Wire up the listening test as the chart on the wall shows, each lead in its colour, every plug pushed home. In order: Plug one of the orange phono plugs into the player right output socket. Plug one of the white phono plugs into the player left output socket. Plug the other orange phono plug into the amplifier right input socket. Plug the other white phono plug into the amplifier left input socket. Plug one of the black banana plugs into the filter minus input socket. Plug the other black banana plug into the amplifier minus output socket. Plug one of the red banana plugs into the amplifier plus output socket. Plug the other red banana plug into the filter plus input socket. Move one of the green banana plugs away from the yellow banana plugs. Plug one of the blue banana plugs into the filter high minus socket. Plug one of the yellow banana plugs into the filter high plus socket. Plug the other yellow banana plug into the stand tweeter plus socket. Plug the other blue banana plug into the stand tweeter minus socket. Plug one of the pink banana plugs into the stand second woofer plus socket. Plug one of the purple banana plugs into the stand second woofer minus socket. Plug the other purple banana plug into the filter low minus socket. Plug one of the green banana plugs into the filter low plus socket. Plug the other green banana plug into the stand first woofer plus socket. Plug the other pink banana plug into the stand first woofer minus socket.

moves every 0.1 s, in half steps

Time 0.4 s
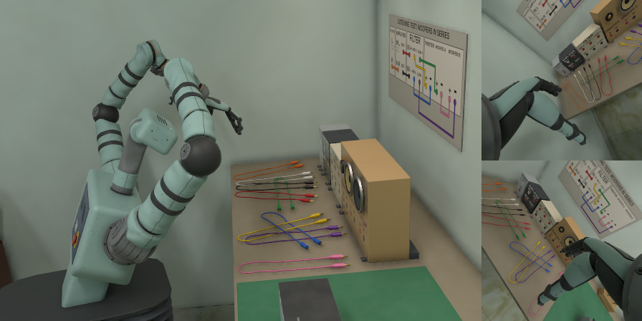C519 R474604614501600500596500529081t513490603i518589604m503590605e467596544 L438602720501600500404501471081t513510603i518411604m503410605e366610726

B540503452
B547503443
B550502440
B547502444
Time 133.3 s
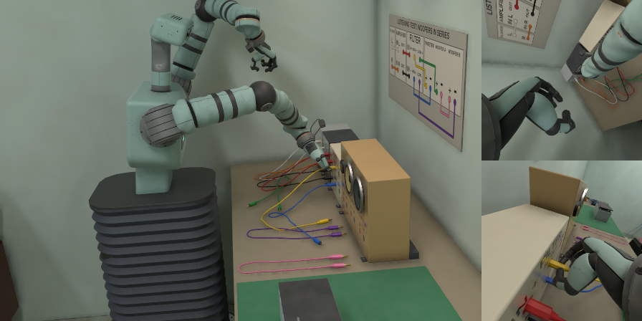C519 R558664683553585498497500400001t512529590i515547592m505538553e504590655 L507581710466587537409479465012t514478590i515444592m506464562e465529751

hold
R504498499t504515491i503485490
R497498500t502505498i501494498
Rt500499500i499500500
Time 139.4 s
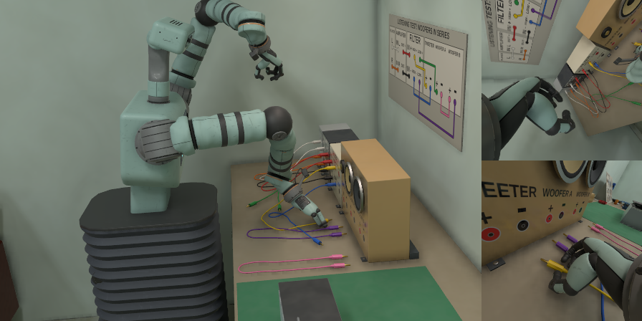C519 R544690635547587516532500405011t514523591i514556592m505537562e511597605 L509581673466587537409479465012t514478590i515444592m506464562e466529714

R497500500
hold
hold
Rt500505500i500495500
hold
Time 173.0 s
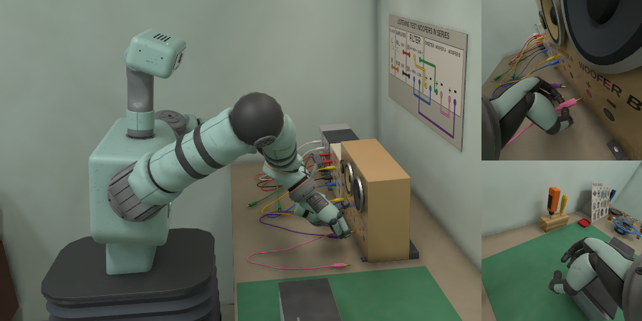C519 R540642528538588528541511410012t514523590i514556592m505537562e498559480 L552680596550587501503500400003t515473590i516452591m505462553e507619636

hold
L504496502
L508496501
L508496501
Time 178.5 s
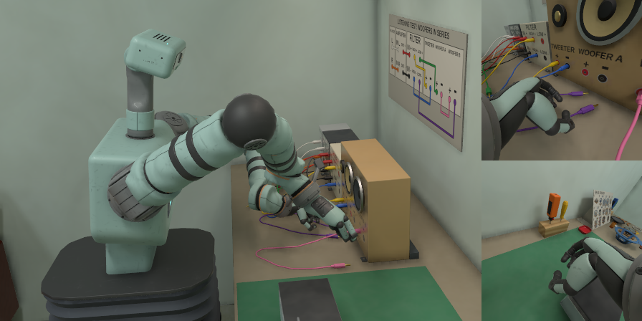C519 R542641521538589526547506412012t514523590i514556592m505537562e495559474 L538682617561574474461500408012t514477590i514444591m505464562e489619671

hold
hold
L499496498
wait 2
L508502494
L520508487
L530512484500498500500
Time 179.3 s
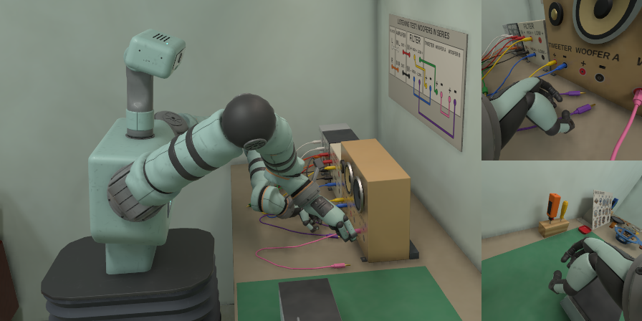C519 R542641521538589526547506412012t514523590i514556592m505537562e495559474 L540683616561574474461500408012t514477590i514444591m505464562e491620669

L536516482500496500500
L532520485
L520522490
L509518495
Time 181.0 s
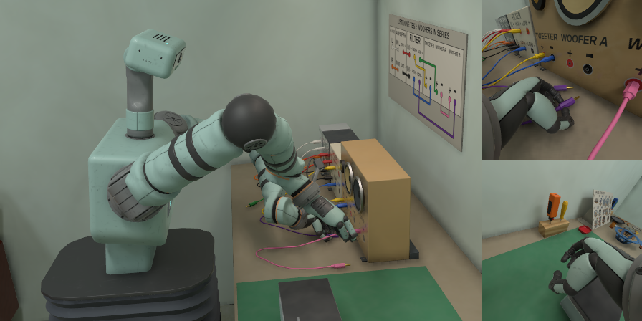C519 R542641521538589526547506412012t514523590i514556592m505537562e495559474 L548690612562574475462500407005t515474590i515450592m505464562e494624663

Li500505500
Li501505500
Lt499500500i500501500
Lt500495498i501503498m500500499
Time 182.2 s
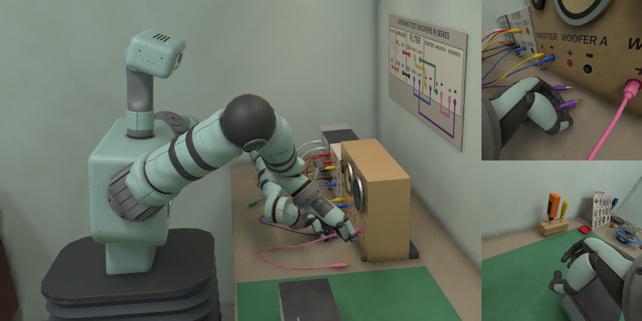C519 R542641521538589526547506412012t514523590i514556592m505537562e495559474 L548690612562575475462500407002t515473590i516454591m505463556e494624663

L502458493505498506500t501490496i502510495
L505436486507498515500t501493497i501507496m500500498
L506426475512496521500t501495498i501506497m500499498
L508428461517494525500t501493497i501507496
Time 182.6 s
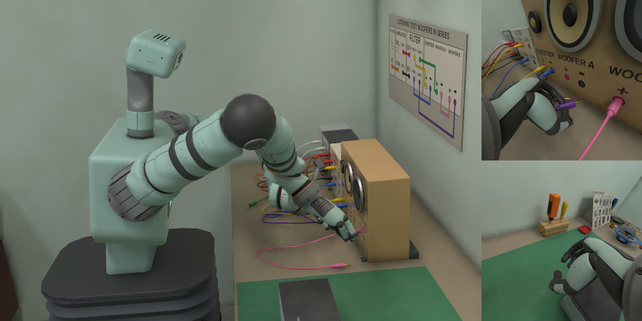C519 R542641521538589526547506412012t514523590i514556592m505537562e495559474 L549678610554582480464501407002t514473590i516454592m505463553e498617661

L507436444520488522500t501492497i501508495
L503452432523480513500t501490496i501509494
L497474428521478501500t502489495i502510493
L493494432519478488500t502488495i503511493
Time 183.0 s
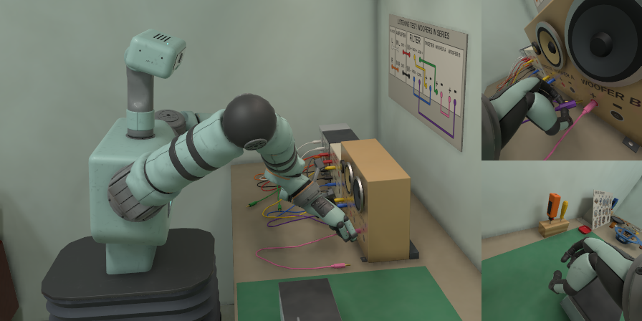C519 R542641521538589526547506412012t514523590i514556592m505537562e495559474 L550669597547588500476513404003t514473590i516454592m505462552e508609641

L491512443517478479500t501492497i501508496
L493524455514478476500t501493498i501507497e509490381
L499530466510482474500t501494498i501506497e498502397
L506530475507486477500t502492497i502508495
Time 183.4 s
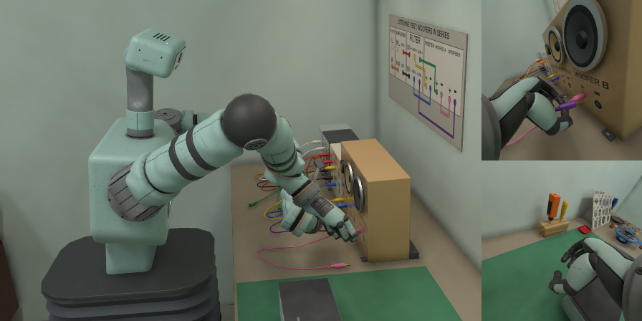C519 R542641520538589526547506412012t514523590i514556592m505537562e495558474 L550674587561577518495526404003t514473590i515454592m505463552e510607615

L510528487505490483500t502491496i502509494
L516522498503494490500t501490495i502510493
L514512502501498494500t501489495i501511493
Lt502487494i502512492
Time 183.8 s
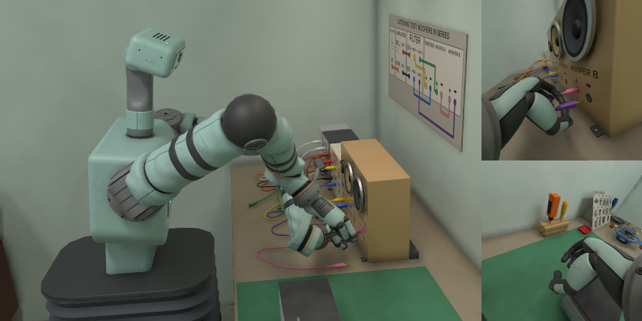C519 R542641520538589526547506412012t514523590i514556592m505537562e495559474 L553679585566571524503529404003t514473590i517454592m505463552e508614609

Lt502489495i501510494
Lt502493497i501507496
Lt501494498i501506497
hold
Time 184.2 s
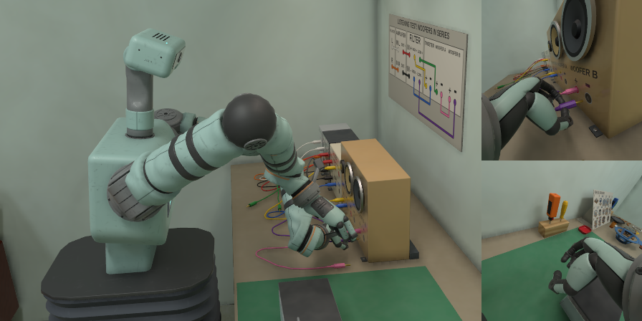C519 R542641520538589526547506412012t514523590i514556592m505537562e495559474 L553679585567571523503529404003t514473590i516454592m505463552e508614609

hold
L497498502
hold
L497498502
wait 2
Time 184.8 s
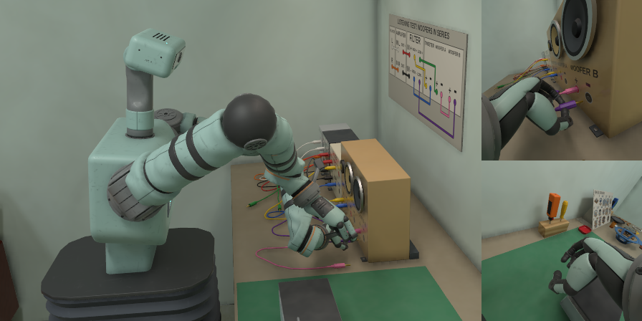C519 R542641520538589526547506412012t514523590i514556592m505537562e495559474 L553679585566571523503529404003t514473590i515454592m505463552e508614609

L504496505
L511494507
L511496507
L508496504
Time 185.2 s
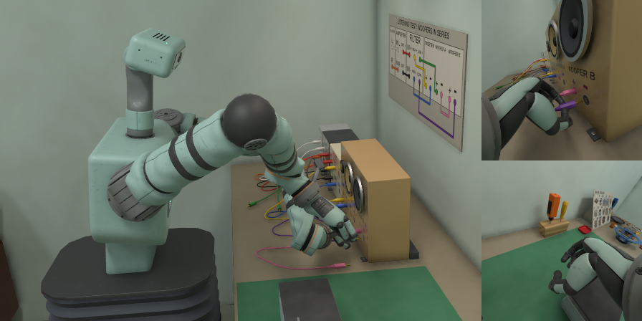C519 R542641520538589526547506412012t514523590i514556592m505537562e495559474 L555679586566571523503529404003t514473590i515454592m505463552e509615610

L506496501
L506496501
L504496502
L504496502
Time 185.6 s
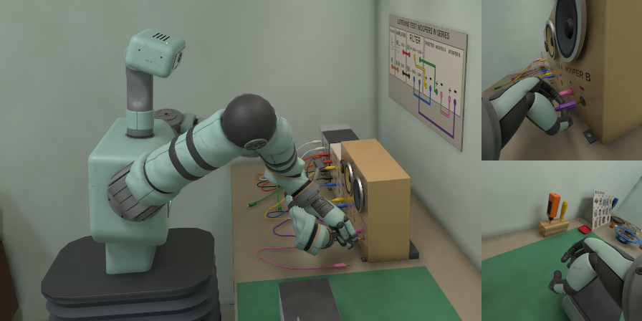C519 R542641520538589526547506412012t514523590i514556592m505537562e495559474 L557679586566571523503529404003t514473590i515454592m505463552e508615610

L506496501500494500500
L506496498500490503500
L506496498t502493497
L507496499500498500500t503492497i502507496
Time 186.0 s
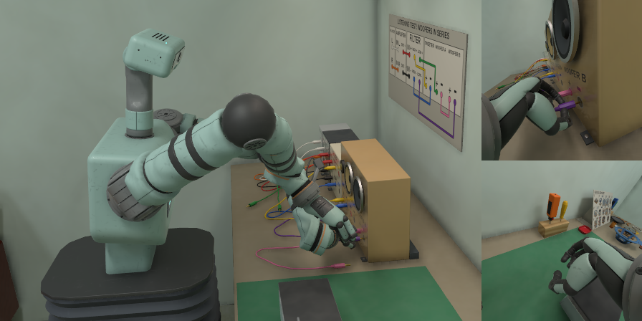C519 R542641520538589526547506412012t514523590i514556592m505537562e495559474 L558679586564572526507529404003t513473590i515454592m505463552e508616608

Lt503491496i502509495
Lt503490495i502510494
L500498503t502489495i501511493
Lt502488494i501512492
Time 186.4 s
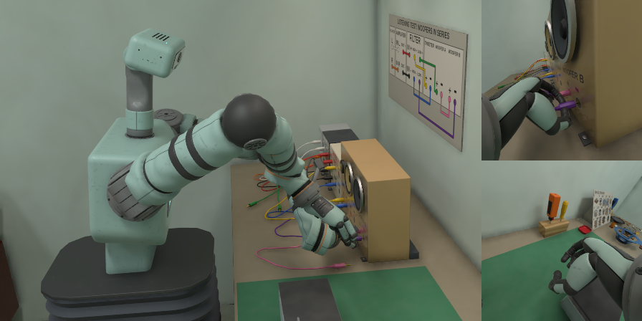C519 R542641520538589526547506412012t514523590i514556592m505537562e495559474 L559679586564572527507529405003t514473590i516454592m505463552e508617608

hold
Lt503485493i503514491
L500498503t503480489i504518487
L501498502t504480488i505519486
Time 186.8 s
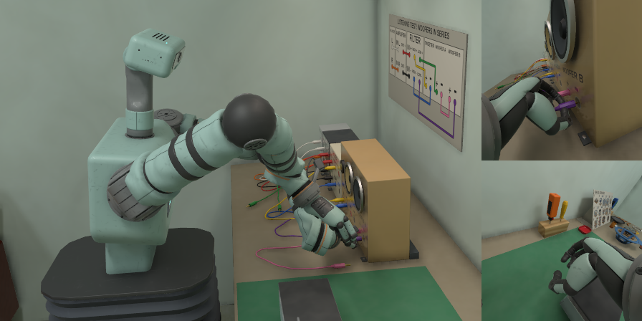C519 R542641520538589526547506412012t514523590i514556592m505537562e495559474 L559679586564572527507529405002t514473590i516454592m505463552e508617608

L507498502t504479488
L510498503i505520485
L512498503
L515498506
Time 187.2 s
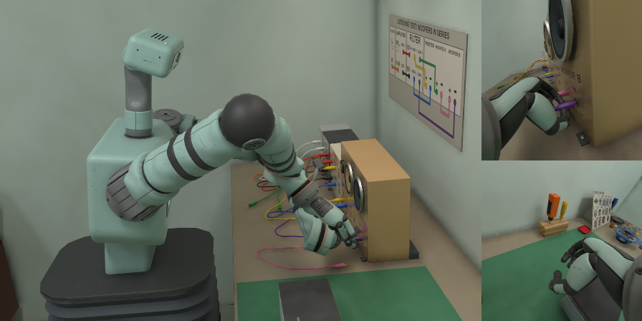C519 R542641520538589526547506412012t514523590i514556592m505537562e495559474 L560679586564572527507529405002t513472590i515453592m505463552e507618607

L517498505
L517500505
L514498505
hold
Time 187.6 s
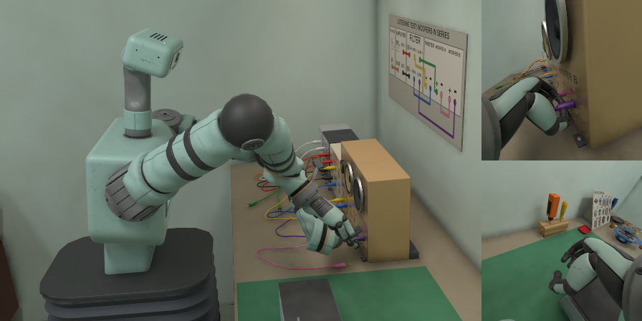C519 R542641520538589526547506412012t514523590i514556592m505537562e495559474 L561679586564572526507529404002t512472589i515453592m505463552e507618607

hold
L505498503t504484492i504516489
L497498502t501494498i501506497
L497498502t500501500i500499500
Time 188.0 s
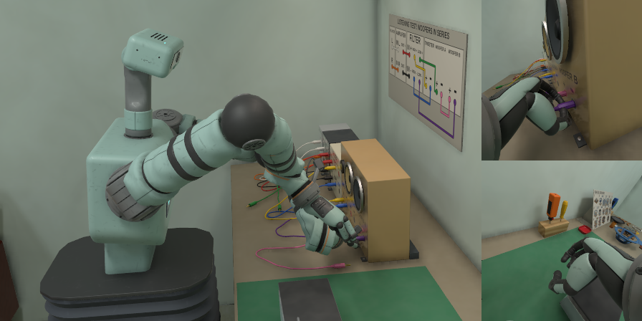C519 R542641520538589526547506412012t514523590i514556592m505537562e495559474 L561679586565572526507529405002t513472590i515453592m505463552e507618607

L497494502t500501500
L494484499499502498500t500502500i500498500
L490470497498504497500t500503500i500498500
L484460502495510494500t500506501i499493500m500500502
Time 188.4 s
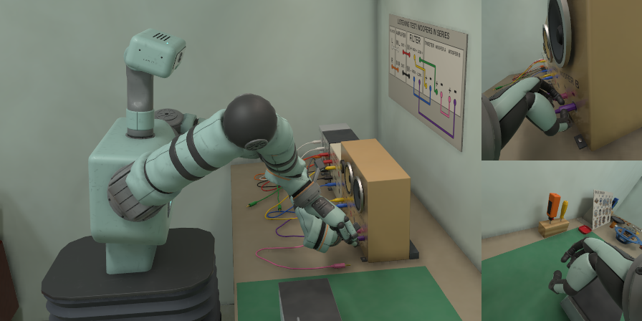C519 R543641520538589526547506412012t514523590i514556592m505537562e495559474 L561676585566571525506528404005t512475590i515451592m505463552e508615609

L481456512491518489500t501505500i499492500m500501505
L481462528487524487500t501501500m500502506
L481472540485526487500t502500500m500501506
L482482555482526486500t501501500i500497499m500500505
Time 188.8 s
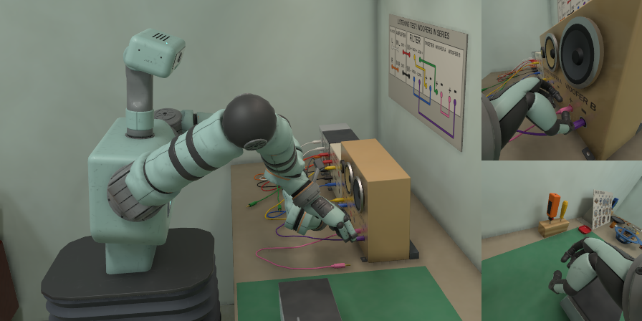C519 R542641520538589526547506412012t514523590i514556592m505537562e495559474 L557668590575566506491519402012t513478590i514444592m505464558e511606623

L480492569480528490500m500499504
L477502584483528498500t500501500
L476514595487528505500
L476524590491528515500
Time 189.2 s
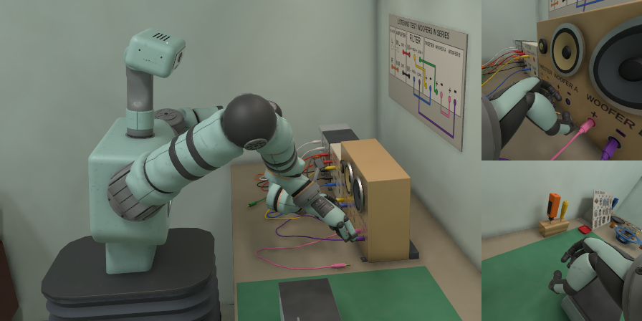C519 R542641521538589526547506412012t514523590i514556592m505537562e495559474 L553669607575564481471506405015t514480590i514441591m505463562e505602650

L478532578498526520500
L484536558502524519500
L490538539502520516500
L494534522501512512500
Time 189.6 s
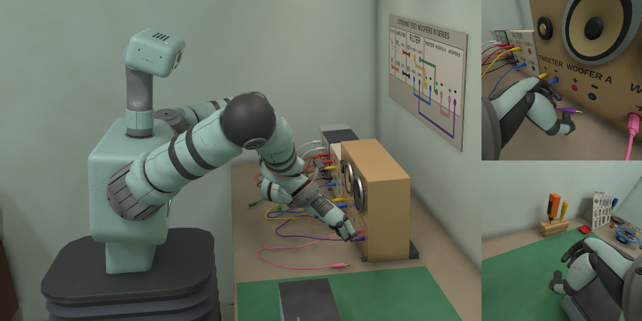C519 R542641521538589526547506412012t514523590i514556592m505537562e495559474 L549678620561573468453501412015t514479590i514441591m505463562e497599664

L497526510502506506500
L497512502
hold
hold
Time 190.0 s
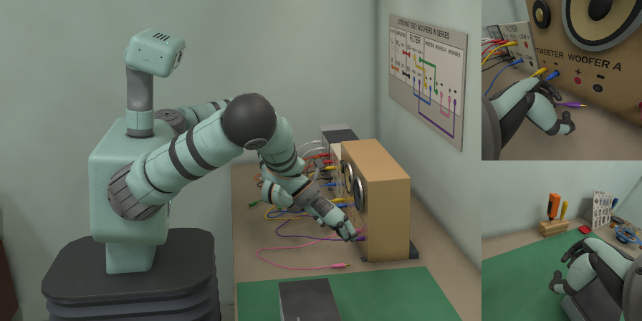C519 R542641521538589526547506412012t514523590i514556592m505537562e495559474 L548682621558575467451500413015t514479590i514441591m505463562e497600665

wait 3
L499498498
hold
L499496498
hold
hold
L507502502
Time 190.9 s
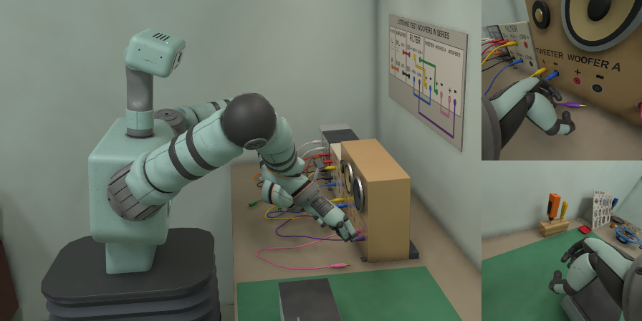C519 R542641521538589526547506412012t514523590i514556592m505537562e495559474 L549682621558575467451500413015t514479590i514441591m505463562e497600665

L517508505
L526514507
L530520509500498500500
L523522507
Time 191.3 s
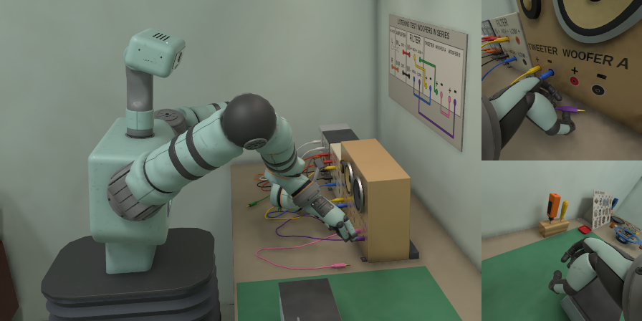C519 R542641521538589526547506412012t514523590i514556592m505537562e495559474 L555687623558575468452500412015t514479590i514441591m505463562e498602663

L514520505
L506516501
L500510500
L498504501
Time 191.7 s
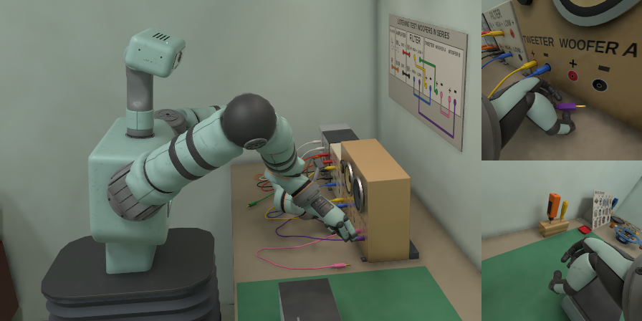C519 R542641521538589526547506412012t514523590i514556592m505537562e495559474 L557690623558575468452500412015t514479590i514441591m505463562e499605661

hold
hold
hold
Lt500495501i500504501
hold
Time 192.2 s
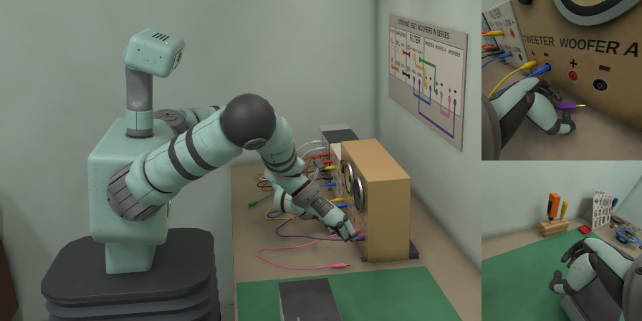C519 R542641521538589526547506412012t514523590i514556592m505537562e495559474 L557690623558575468452500412014t515479590i514442591m505463562e499605661

Lt500496500i500504500
Lt500497500i501505500
Li500505500
hold
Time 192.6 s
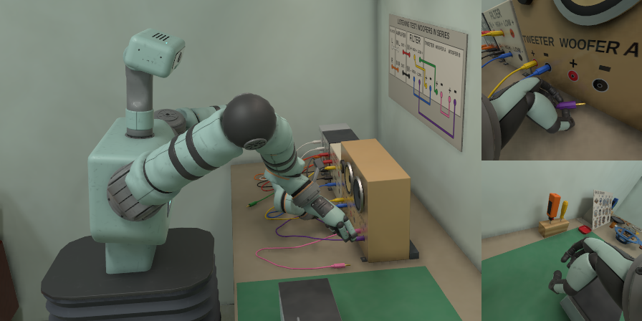C519 R542641521538589526547506412012t514523590i514556592m505537562e495559474 L557690623558575468452500412007t515475591i515448591m505463562e499605661

Lt499498500i500505500
Lt499497500
Lt499502500i500501500
Lt500496498i501505498m500500499
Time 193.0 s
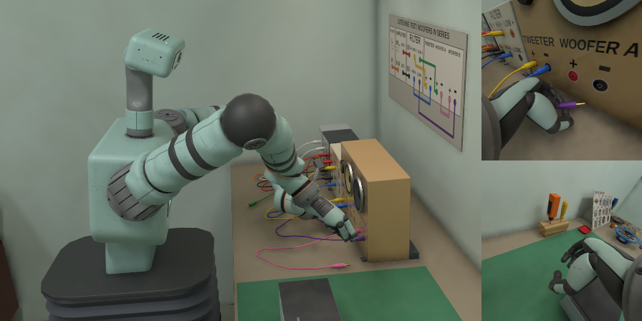C519 R542641521538589526547506412012t514523590i514556592m505537562e495559474 L557690623558575468452500412005t515474591i515450592m505463562e499605661

Lt500491495i502509495m500500497
Lt501487494i503512493
Li502511494m500500497
Lm500500497
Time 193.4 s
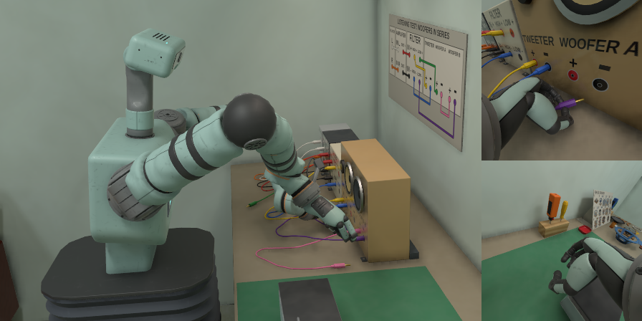C519 R542641521538589526547506412012t514523590i514556592m505537562e495559474 L557690623558575468452500412002t516473590i516453590m505463559e499605661

hold
Lm500500497
L497490500
L497478500
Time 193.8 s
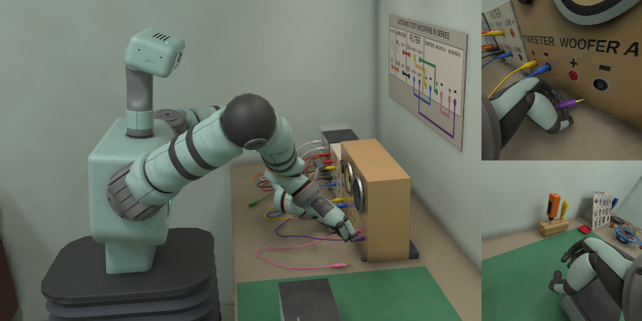C519 R542641521538589526547506412012t514523590i514556592m505537562e495559474 L556690623558575468452500412002t516472590i516453590m505463556e499605662

L494458502500498500500t500492496i501507497m500500498
L485438507500494500500t500495498i500504499m500500498
L475426514500492500500i500505498
L467418523500488500500t500493497i500506497m500499499
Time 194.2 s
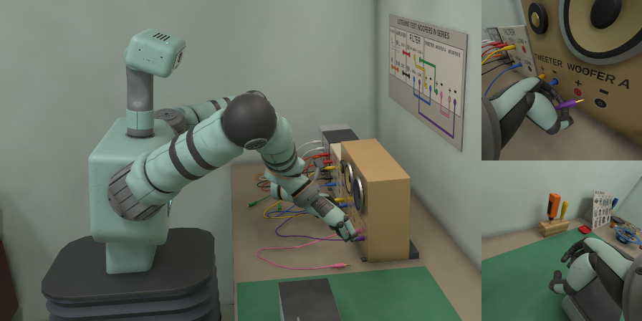C519 R542641521538589526547506412012t514523590i514556592m505537562e495559474 L554680625559575470454500411003t515473590i516452591m505463554e496596666

L460422536500482500500t500492496i501507496m500499499
L457432552500476500500t501490495i502508495
L459450568500472500500t501489494i502510494
L463470580502470499500t501488494
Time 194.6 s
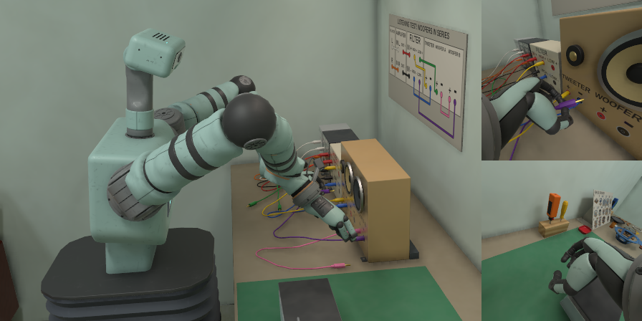C519 R542641521538589526547506412012t514523590i514556592m505537562e495559474 L545664637563575480470500404003t515472590i517453591m505462553e487587674

L473492585502470499500
L485514588500470500500t501487494i500511494
L498532585500472500500t501489495i499509495
L512546577502476499500t502491496i499508496
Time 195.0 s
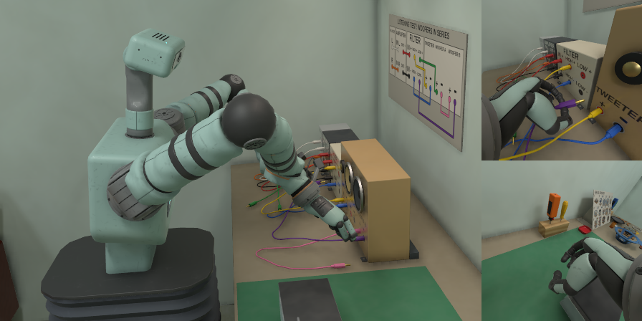C519 R542641521538589526547506412012t514523590i514556592m505537562e495559474 L542667656566575494492500400002t514472590i516453591m505462553e480587680

L524550563502482499500t502490495i501510495
L530548545500488500500t502488494
L529536528500492500500i502511494
L525522513i499511493
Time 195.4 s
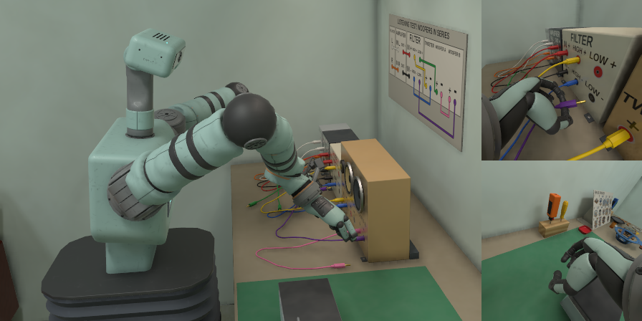C519 R542641521538589526547506412012t514523590i514556592m505537562e495559474 L548678668567574502503500400002t515472590i519453591m505462553e484594679

L515510503
L506500498
Lt502491496i501508496
Lt501494498i501505498
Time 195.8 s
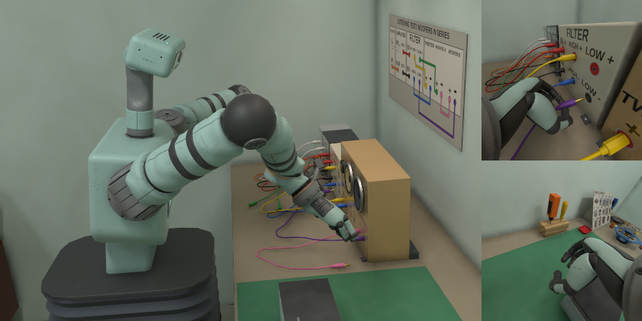C519 R542641521538589526547506412012t514523590i514556592m505537562e495559474 L551679668567574502503500400002t515472590i516453591m505462553e485595678

hold
hold
L502502499501490502500
L504506499502480503500
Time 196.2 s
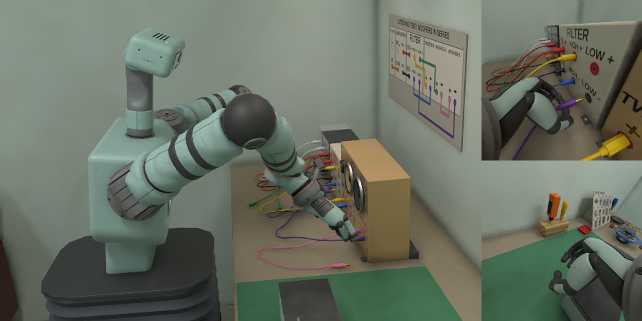C519 R542641521538589526547506412012t514523590i514556592m505537562e495559474 L551680668566575504506500400003t516473591i516453591m505462553e486596677

L506508498504476505500
L506508498504478505500
L502502499502486503500
hold
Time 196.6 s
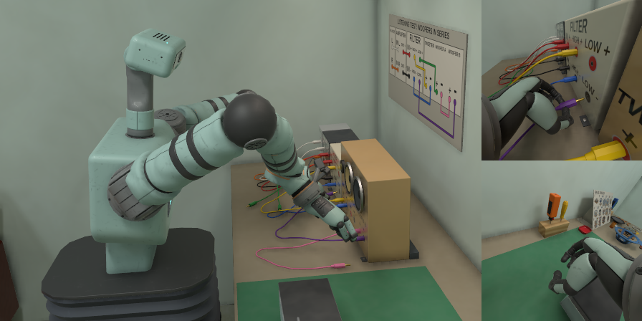C519 R542641521538589526547506412012t514523590i514556592m505537562e495559474 L552682669563576515521503402003t516473591i516453591m505462553e491598672

hold
hold
hold
hold
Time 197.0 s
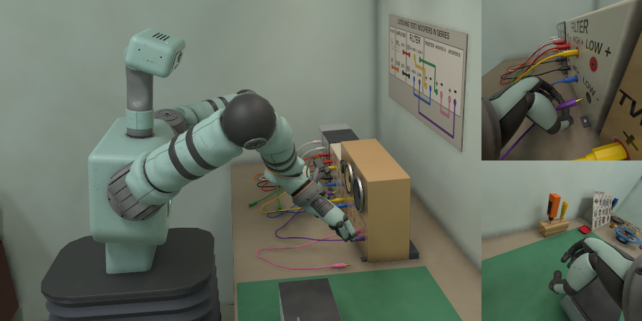C519 R542641521538589526547506412012t514523590i514556592m505537562e495559474 L552682669562577516521503402003t516473591i516453591m505462553e491598672

L502496499
L504496499
L507496499
L506496501
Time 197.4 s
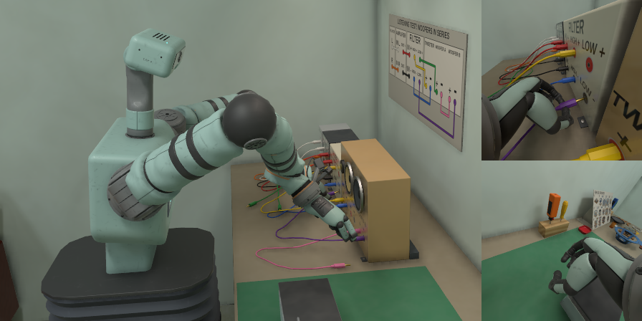C519 R542641521538589526547506412012t514523590i514556592m505537562e495559474 L554682669562577515521503402003t516473591i516453591m505462553e492598671

L504494499
L504494499
L502492499502500499500
L499492498504500499500
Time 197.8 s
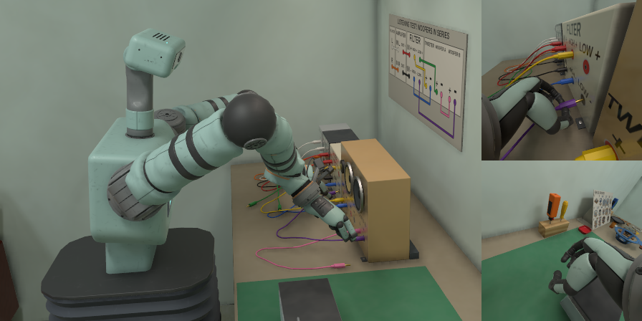C519 R542641521538589526547506412012t514523590i514556592m505537562e495559474 L555681669563576516521504402003t515473591i516453591m505462553e492598671

L500490500504502499500t501492496i501507496
L500490500504502499500t501494497i501505497
L500490500t501492496i501507496
L500490500504500499500t501494497i501505497
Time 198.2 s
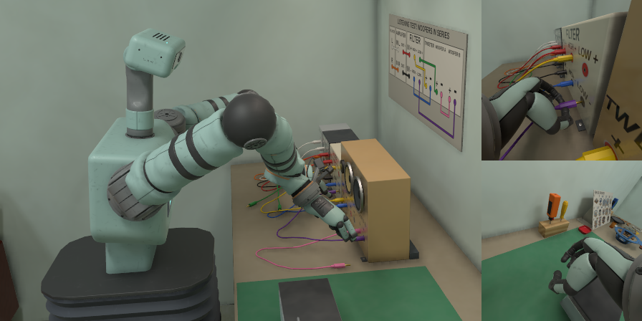C519 R542641521538589526547506412012t514523590i514556592m505537562e495559474 L555680669563576518520506402003t515473591i516453591m505462553e492598671

L502492499t501493497
L503494498t502492496i501507496
L506496498t502490496i501508496
L507496499t502489495i501509495
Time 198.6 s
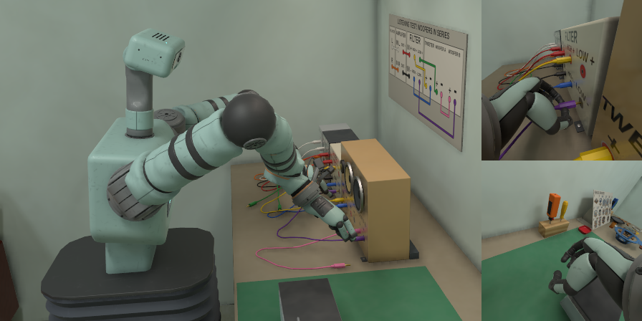C519 R542641521538589526547506412012t514523590i514556592m505537562e495559474 L555679669563575519520508402003t514473591i516453591m505462553e493598670

L506496501t502488494i502510494
Lt503487494i502511494
hold
hold
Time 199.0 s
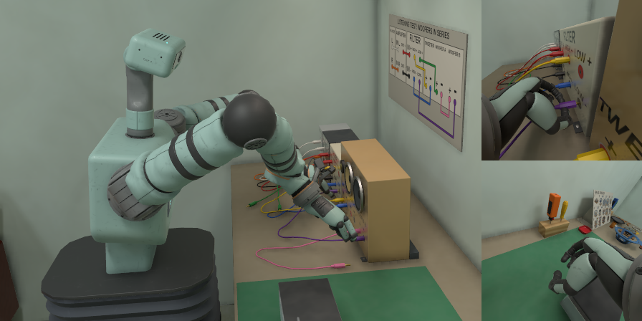C519 R542641521538589526547506412012t514523590i514556592m505537562e495559474 L556680669563575519520507402002t514472591i517453591m505462553e493598670

Lt503487493
Lt503485492i501513492
L503496498t504480487i502517487
L508498497t504479486i502518487
